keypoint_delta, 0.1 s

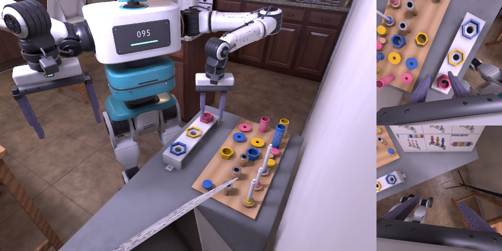R -308 379 479, 0 100 0, -89 0 -46, 128. L 90 531 731, 0 100 0, -100 0 -2, 57. Base. Camera 626, 0 62 78, 100 0 0

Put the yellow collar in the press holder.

R500501500500499500500499500 L517510454496501495504501504 B500500500
